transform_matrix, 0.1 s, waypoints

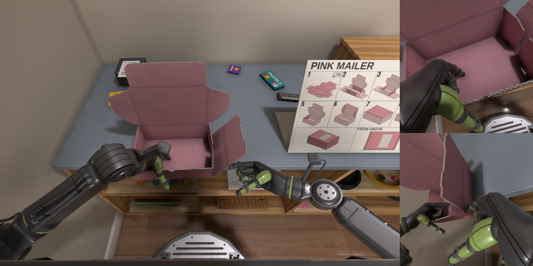R 302 -96 69, -18 98 -4, 87 14 -46, 66, tips 15 -12 123, 16 95 126, 6 44 74, -10 41 66, -21 39 59. L 345 99 27, -16 -37 -91, -97 -10 21, 71, tips 15 13 123, 15 -101 125, 6 -44 75, -10 -40 66, -21 -39 60. Base. Head 0 54. Camera 92 -1 571, 59 0 -81, 0 -100 0
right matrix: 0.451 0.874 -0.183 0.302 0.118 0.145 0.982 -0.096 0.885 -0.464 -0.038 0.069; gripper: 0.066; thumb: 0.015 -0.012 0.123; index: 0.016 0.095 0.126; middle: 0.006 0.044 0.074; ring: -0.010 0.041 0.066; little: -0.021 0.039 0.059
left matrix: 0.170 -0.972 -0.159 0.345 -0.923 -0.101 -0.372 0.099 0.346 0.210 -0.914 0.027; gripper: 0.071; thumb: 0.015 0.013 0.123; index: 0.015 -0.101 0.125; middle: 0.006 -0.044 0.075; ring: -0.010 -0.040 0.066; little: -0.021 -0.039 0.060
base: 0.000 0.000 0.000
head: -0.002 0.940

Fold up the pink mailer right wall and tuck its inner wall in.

right matrix: 0.348 0.925 -0.155 0.315 0.186 0.094 0.978 -0.151 0.919 -0.369 -0.139 0.060; gripper: 0.070; index: 0.015 0.104 0.125; ring: -0.010 0.041 0.065; little: -0.021 0.039 0.058
left matrix: 0.188 -0.959 -0.211 0.339 -0.924 -0.100 -0.370 0.100 0.334 0.265 -0.905 0.017; gripper: 0.055; thumb: 0.015 0.012 0.123; index: 0.013 -0.091 0.126; middle: 0.006 -0.043 0.075; little: -0.020 -0.039 0.059
head: -0.005 0.939
